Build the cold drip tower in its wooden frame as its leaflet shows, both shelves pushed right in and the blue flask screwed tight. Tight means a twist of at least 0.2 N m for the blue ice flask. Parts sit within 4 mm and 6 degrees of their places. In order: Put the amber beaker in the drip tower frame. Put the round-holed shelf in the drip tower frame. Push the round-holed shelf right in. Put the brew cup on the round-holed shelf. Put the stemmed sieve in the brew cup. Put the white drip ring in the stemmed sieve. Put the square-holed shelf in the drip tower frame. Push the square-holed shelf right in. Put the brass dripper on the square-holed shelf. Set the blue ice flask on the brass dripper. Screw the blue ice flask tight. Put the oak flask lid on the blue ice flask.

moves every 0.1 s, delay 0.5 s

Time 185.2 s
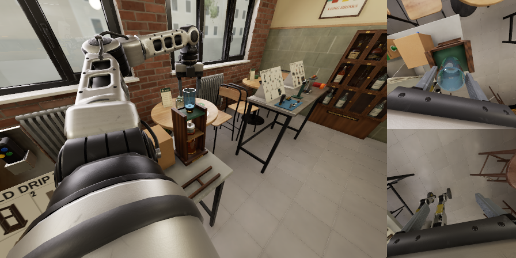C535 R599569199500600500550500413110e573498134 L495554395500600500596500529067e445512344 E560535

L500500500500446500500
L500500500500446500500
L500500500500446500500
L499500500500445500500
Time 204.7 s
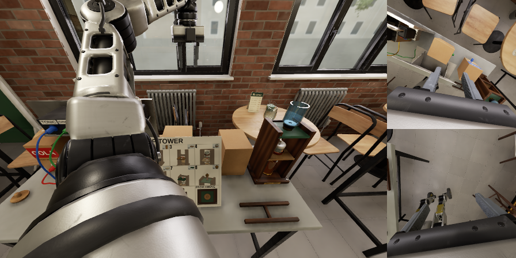C535 R599569200500600500550500413110e573498134 L494525394500600500596500528050e455497340 E560535

B500500579
B500500577
B500500573
B500500570
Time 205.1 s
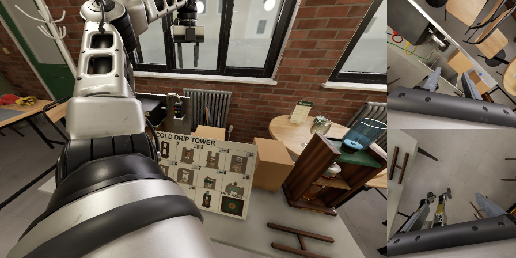C535 R599569200500600500550500413110e570498132 L494525394500600500596500528050e459497341 E560535

B500500566
B500500562
L501500500 B500500557
R500500499 B500500552
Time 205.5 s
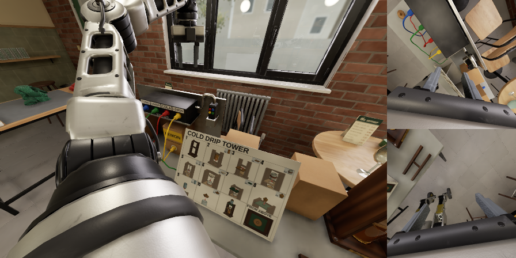C535 R599569200500600500550500413110e573498134 L494525394500600500596500528050e455497340 E560535

B500500546
B500500540
B500500534
L501500500 B500500528
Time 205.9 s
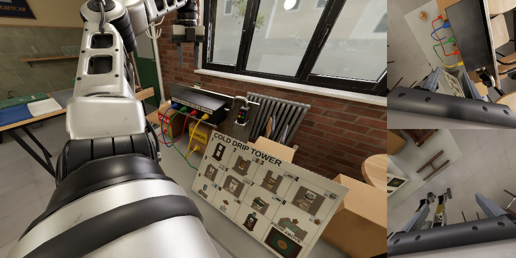C535 R599569200500600500550500413110e573498134 L495525394500600500596500528050e455497340 E560535

B500500522
R500500499 B500500515
L501500500 B500500508
hold
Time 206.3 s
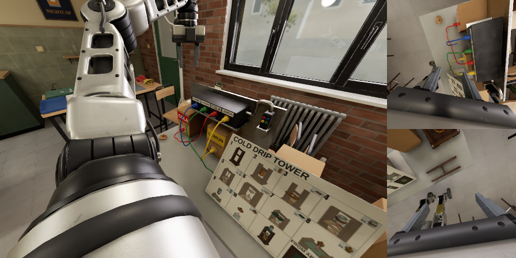C535 R599569199500600500550500413110e573498134 L495525395500600500596500528050e455497340 E560535

hold
L498506502502500500500
L495514505505501501500
L489527510509502502500
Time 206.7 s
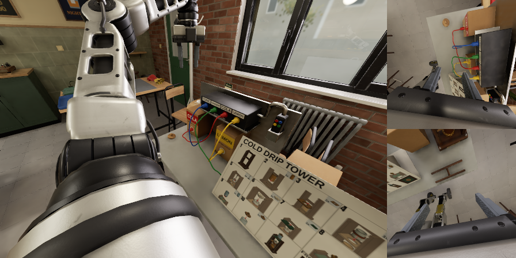C535 R599569199500600500550500413110e573498133 L495525395500600500596500528050e456496340 E560535

L486536513513502502500
L490531511511502501500
L494521508508502501500
L495516506506501502500
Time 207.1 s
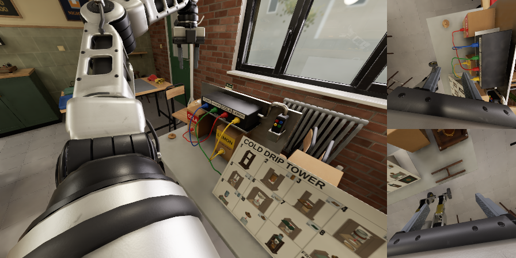C535 R599569199500600500550500413110e573498134 L494527395499600502596500528050e454497340 E560535

L495516505505501502500
L494516506505501501500e492529504
L493516506506501501500e493530504
L494516506506501501500e495526503
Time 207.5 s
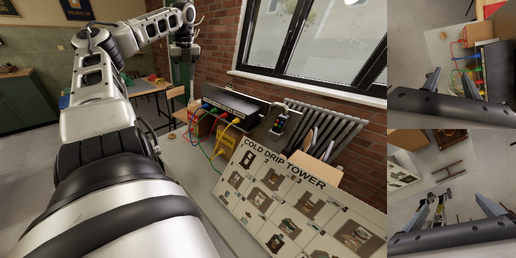C535 R599569199500600500550500413110e573498133 L490541400497598520597498524050e442510342 E560535

L496514506506501501500e492514498
L496515505506501502500e489496493
L493517505506501502500e487483489
L493518505506501501500e488480488
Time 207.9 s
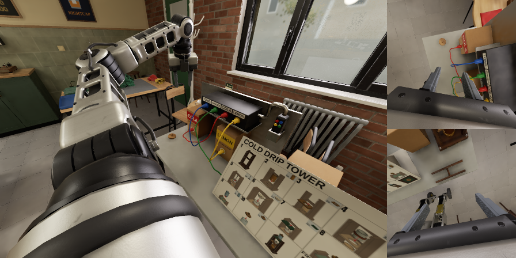C535 R599569199500600500550500413110e573498134 L487547402496596527597498523050e440518343 E560535

L493516505506501501500e490482489
L493516505506501501500e493485491
L492520507506502501500
L487534511510502503500
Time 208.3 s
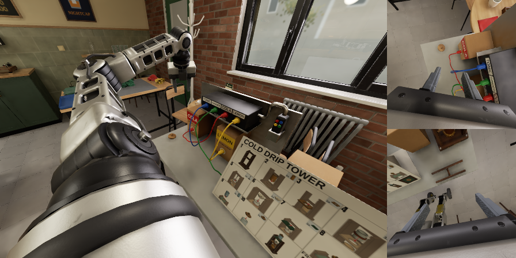C535 R599569199500600500550500413110e573498134 L485555405494593537598498521050e434521340 E560535

L482547516514502504500
L480555517513502503500
L480557517510502502500
L481558517506501501500
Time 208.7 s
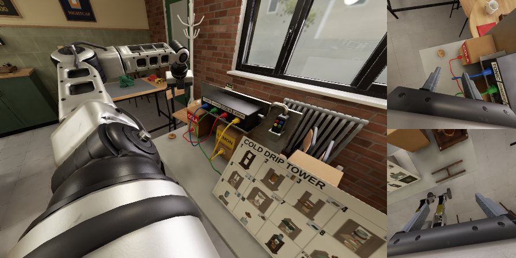C535 R599569199500600500550500413110e573498134 L482562408493589544598498519050e431516337 E560535

L481558517504501501500
L481557516
L482556514
L485551514
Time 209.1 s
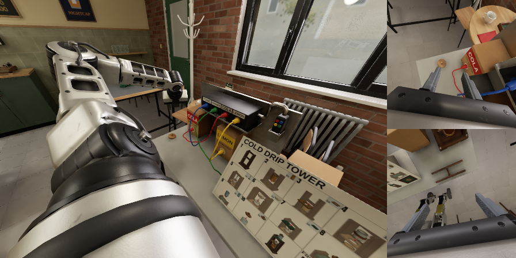C535 R599569199500600500550500413110e573498134 L473586415491579561599500516050e430515336 E560535

L490545515
L494539515
L497533514
L499524511
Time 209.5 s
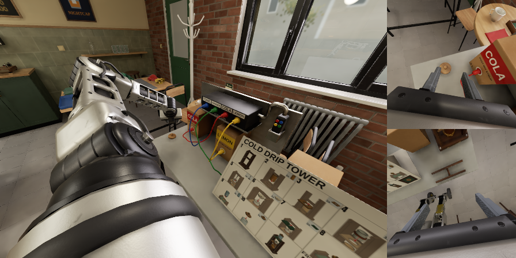C535 R599569199500600500550500413110e573498133 L465611422491577564599500514050e435526342 E560535

L500516508
L501507504
L501502501
hold
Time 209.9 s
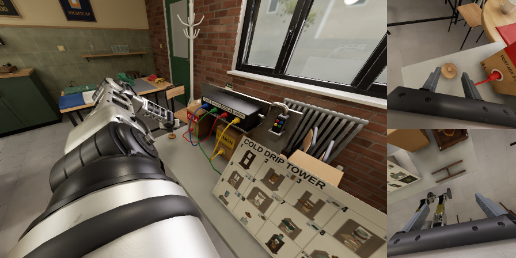C535 R599569199500600500550500413110e573498133 L462629428491577564599500514050e441540345 E560535

hold
L500501501
L499505503
L499510505
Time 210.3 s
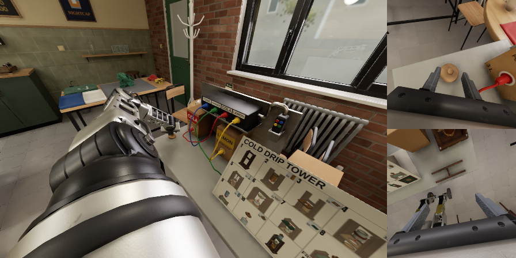C535 R599569199500600500550500413110e573498134 L462633430491576564599500515050e443544346 E560535

L499514506
L499515507
L499512506500499500500
L499508503
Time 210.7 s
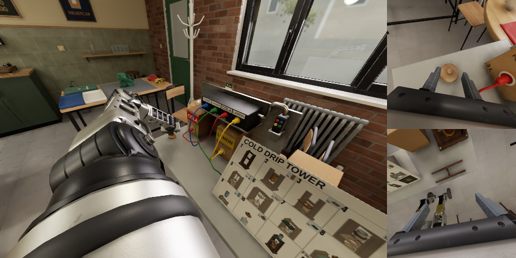C535 R599569199500600500550500413110e573498134 L462634431491576564599500515050e444545346 E560535

L499504501
hold
hold
L500500500500500500460
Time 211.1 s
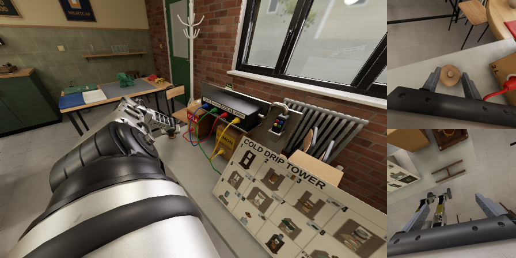C535 R599569199500600500550500413110e573498133 L461640434490577564599500515050e448552346 E560535

L500500500500500500460
L500500500500500500465
hold
hold
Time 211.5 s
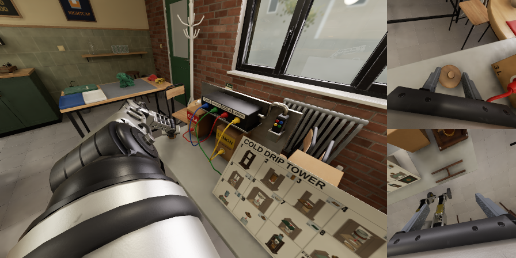C535 R599569199500600500550500413110e573498134 L461641434490577564599500515050e449553346 E560535

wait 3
L500494501
L500486501
L500474500
L500464498
L500454496
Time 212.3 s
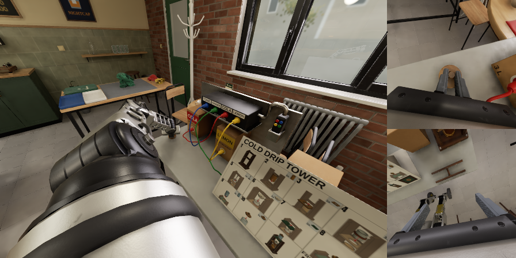C535 R599569199500600500550500413110e573498134 L461641434490577564599500515016e449553346 E560535

L501448494
L501443493
L500441493
L500441493e482469486
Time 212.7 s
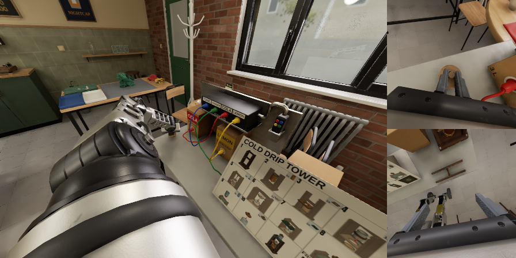C535 R599569199500600500550500413110e573498133 L461633434490576564599500516016e444545346 E560535

L500441494
L500442493
L501441492
L503440493
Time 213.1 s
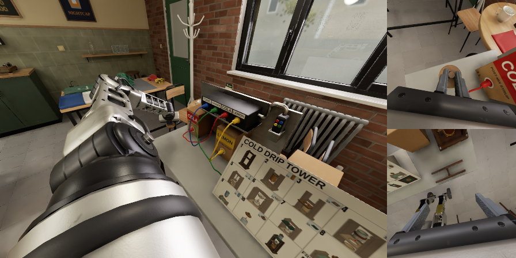C535 R599569199500600500550500413110e573498134 L461610431490576564599500515016e436527342 E560535

L503439493
L502440493
L501441492
L500448492
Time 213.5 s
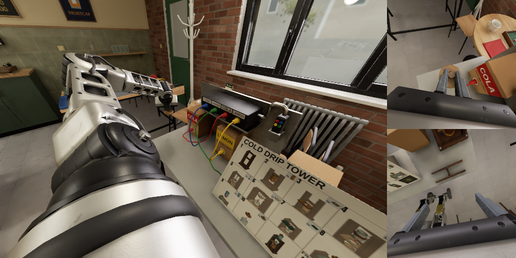C535 R599569199500600500550500413110e573498134 L462584428490576564599500515016e429516335 E560535

L501457494
L501470496
L501483498
L501492499
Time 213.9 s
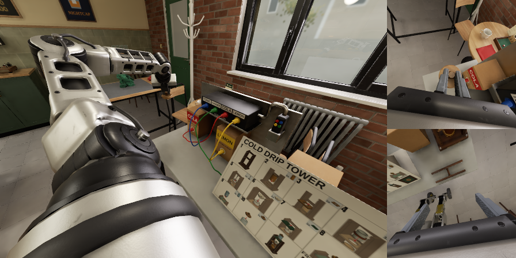C535 R599569199500600500550500413110e573498134 L463557425490577564599500515016e426509330 E560535

hold
L500500500
hold
hold
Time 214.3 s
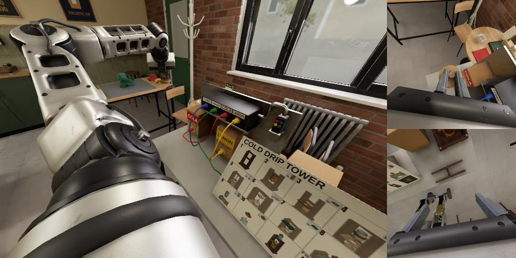C535 R599569199500600500550500413110e573498134 L463541422490577563599500515016e426507329 E560535

hold
B500500499
B500500493
B500500485
B500500477
R500500499 L501500500 B500500469
B500500461
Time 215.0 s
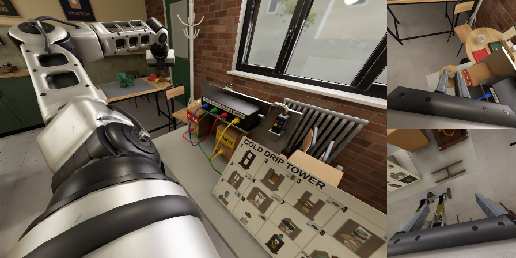C535 R599569199500600500550500413110e573498134 L463539422490577564599500515016e427506329 E560535

L501500500 B500500455
B500500449
L501500500 B500500442
B500500436
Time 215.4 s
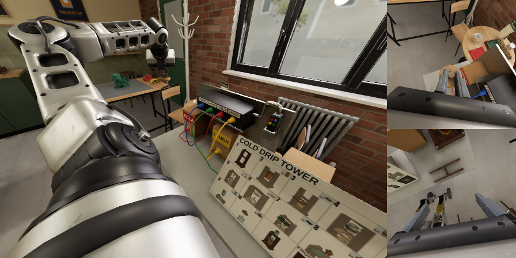C535 R599569199500600500550500413110e572499132 L463539422490577564599500515016e428506330 E560535

R500500499 B500500432
L501499500500501500500 B500500428
B500500425
B500500422
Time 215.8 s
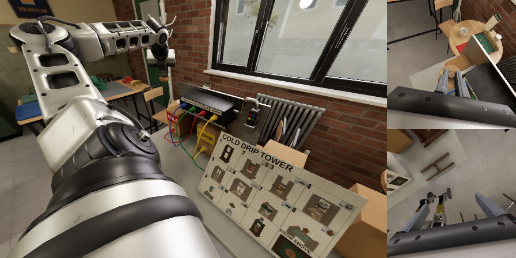C535 R599569199500600500550500413110e571499131 L463539422490577563599500516016e429506330 E560535

B500500420
B500500419
L500500500 B500500419
B500500419
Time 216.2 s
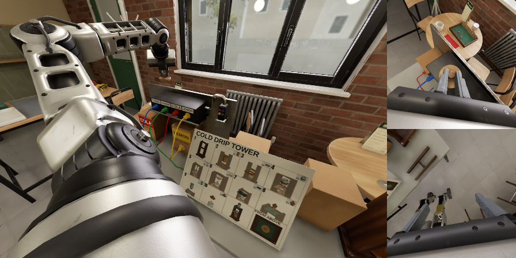C535 R599569199500600500550500413110e573499133 L464539422490577563599500515016e427506329 E560535

B500500420
B500500423
B500500426
B500500429
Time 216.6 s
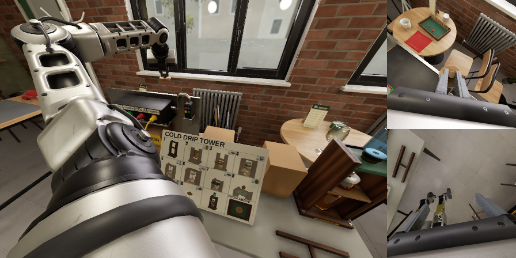C535 R599569199500600500550500413110e570499130 L464539422490577563599500515016e430506331 E560535

B500500433
B500500438
B500500444
L499500500 B500500450
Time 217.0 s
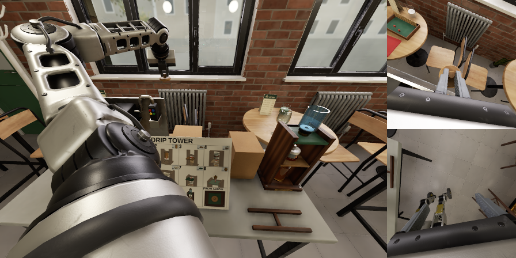C535 R599569199500600500550500413110e573499133 L464539422490577563599500515016e427506329 E560535

B500500456
R500500501 B500500463
L499500500 B500500471
B500500479
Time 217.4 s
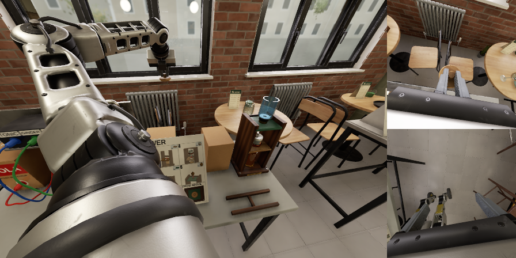C535 R599569199500600500550500413110e571499131 L464539422490577563599500515016e429506330 E560535

L499500500 B500500487
L498500499 B500500494
R500500501
hold
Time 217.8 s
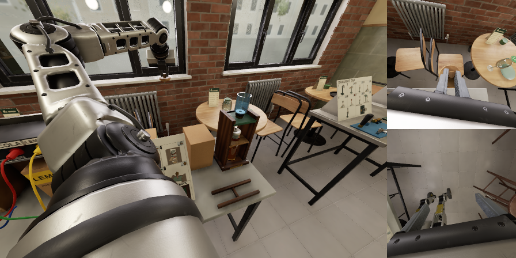C535 R599569199500600500550500413110e572499133 L463539422490577564599500515016e428506330 E560535

L500500500500499500500
hold
hold
hold
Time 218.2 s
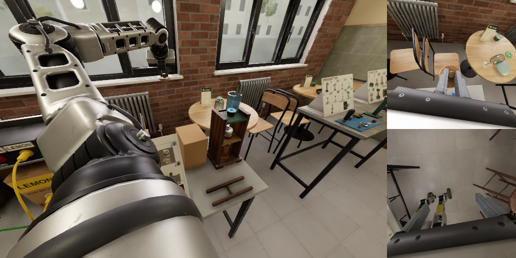C535 R599569199500600500550500413110e573498134 L463539422491577564599500515016e426506329 E560535

L506500496500502500500
L514500492500504500500
L526499485500508500500
L537499478500512500500
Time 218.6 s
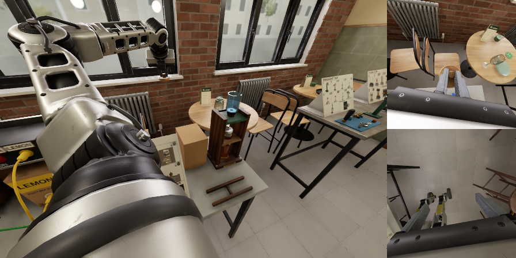C535 R599569199500600500550500413110e573498134 L463539422490577564599500516016e426506329 E560535

L547499472500515500500
L553499468500517500500
L556499465499518500500
L556498464499519500500
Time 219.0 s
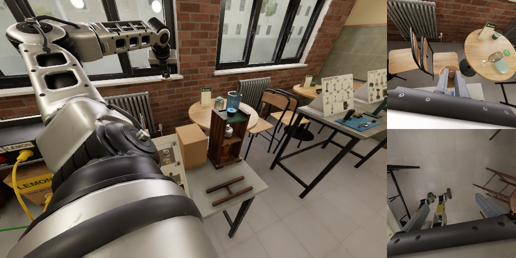C535 R599569199500600500550500413110e573498134 L467539419493577564599500511016e426506328 E560535

L556498464500519499500
L556499465500518499500
L556499466499518500500e520504517
L555498467499518500500e523495514
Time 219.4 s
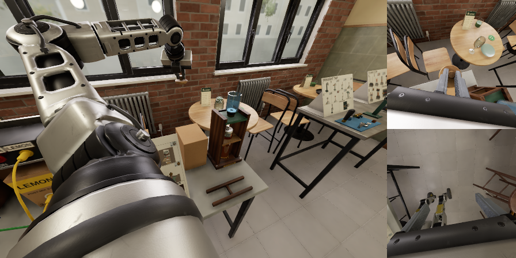C535 R599569199500600500550500413110e573498134 L492538404510576564599501484016e427506329 E560535

L550498469500516499500
L542498474500514499500
L529499482500510499500
L517498490500506499500
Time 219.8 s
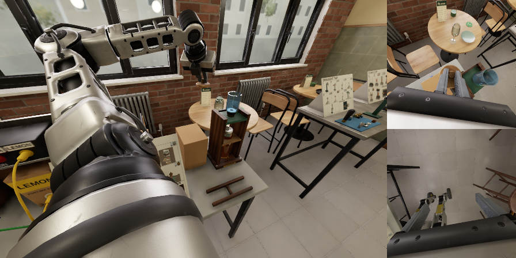C535 R599569199500600500550500413110e573498134 L516537388527577558591501458016e434509336 E560535

L508498495
L502499499500501500500
L500500500500501500500
L500500501
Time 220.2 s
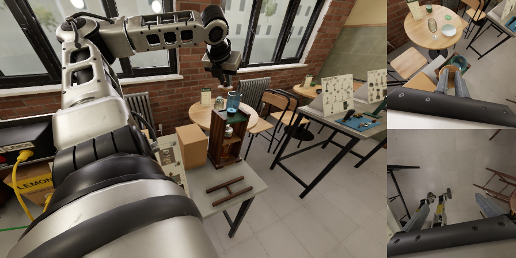C535 R599569199500600500550500413110e573498134 L533537378537577552581501441016e441504338 E560535

hold
hold
L503501504
L506503508
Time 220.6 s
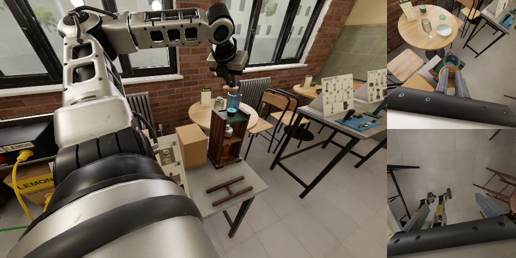C535 R599569199500600500550500413110e573498134 L536536376540576551578500438016e443502338 E560535

L510505514
L514507518
L514507518
L511507516
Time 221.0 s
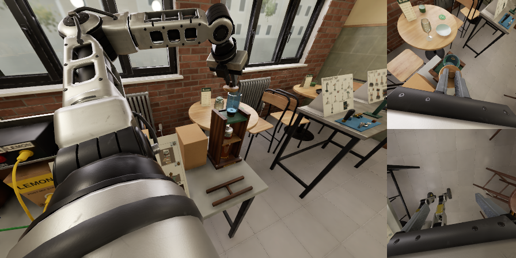C535 R599569199500600500550500413110e573498134 L536536376540576550578500438016e443502338 E560535

L508507511
L504506507
L502503503
hold
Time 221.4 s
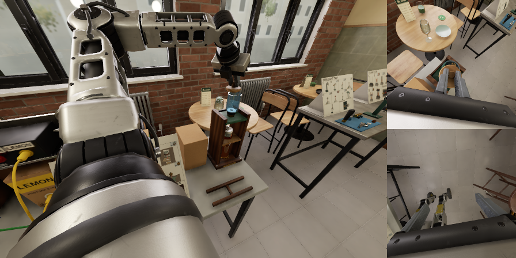C535 R599569199500600500550500413110e573498134 L541539383540577550578500438016e448500339 E560535

hold
hold
hold
L500500499
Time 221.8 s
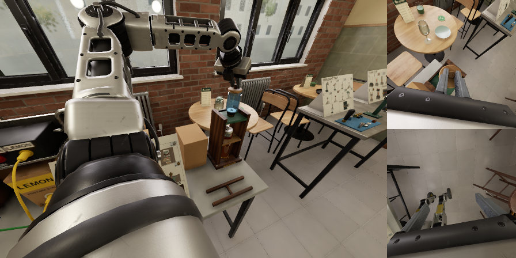C535 R599569199500600500550500413110e573498134 L544542387540577550578500438016e453499341 E560535

L500500498
L500501498
L500503499
L500505500
L500505500
L500505500
L500505500
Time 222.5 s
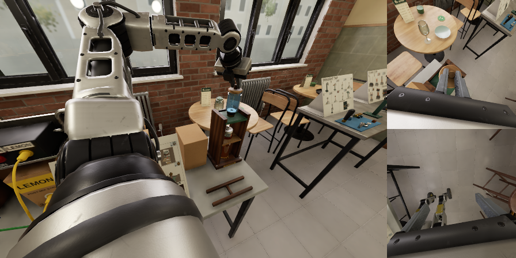C535 R599569199500600500550500413110e573498134 L544542386540576550578500438016e452499341 E560535

L500504500
L500504500
L500503500
hold
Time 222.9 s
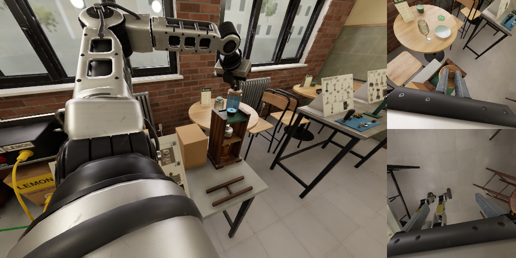C535 R599569199500600500550500413110e573498134 L544544386540576550578500438016e452499341 E560535

L500503500
L500500500500500500500
hold
hold
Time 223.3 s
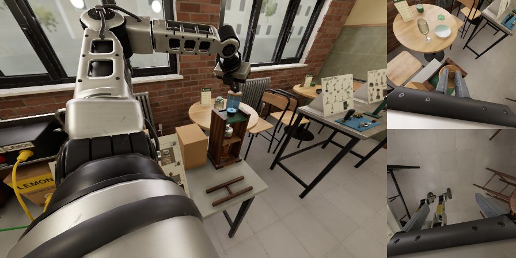C535 R599569199500600500550500413110e573498134 L544545386540576551578500438016e452500341 E560535

hold
hold
hold
L500500500500500500520
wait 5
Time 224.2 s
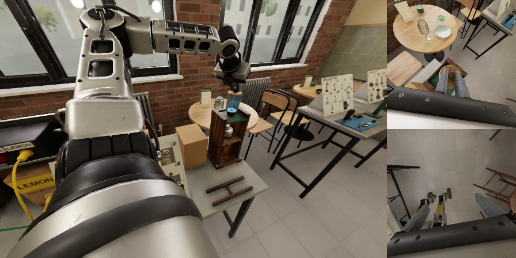C535 R599569199500600500550500413110e573498134 L544545386540576551578500438016e452500341 E560535

L499494498
L497487496
L495477493
L493469491
L490467487
L487469482499500501540
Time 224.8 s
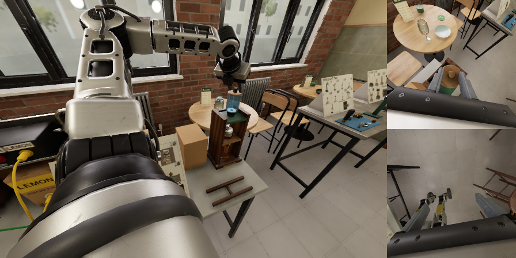C535 R599569199500600500550500413110e573498134 L544545386540576551578500438036e452500341 E560535

L484474475499500501540
L481479468500500500540
L477485461500500500511
L474489457
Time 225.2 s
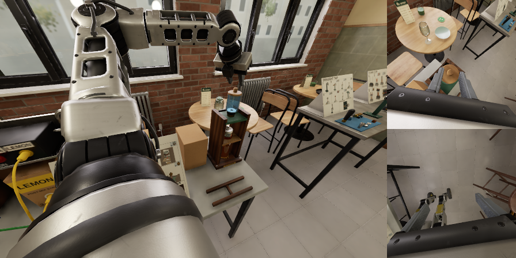C535 R599569199500600500550500413110e573498134 L542534383540576551578500438036e449497338 E560535

L475491459
L478493464
L485495475
L491497485
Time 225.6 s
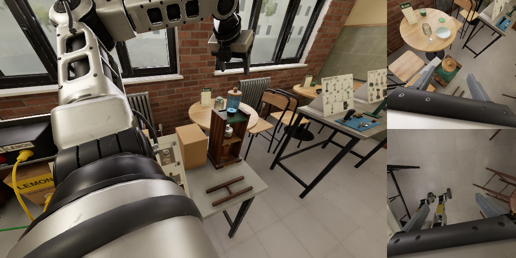C535 R599569199500600500550500413110e573498134 L534523371540576551578500438080e441498334 E560535

L496499493
hold
hold
hold
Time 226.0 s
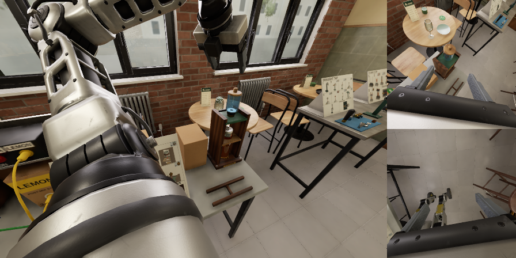C535 R599569199500600500550500413110e573498134 L524519354540576551578500437080e433501331 E560535

hold
hold
hold
hold
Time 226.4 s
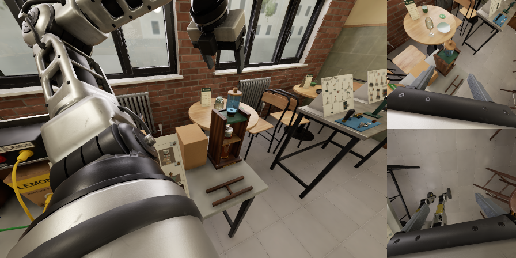C535 R599569199500600500550500413110e573498134 L522518351540577550578500438080e433501331 E560535

hold
hold
hold
hold
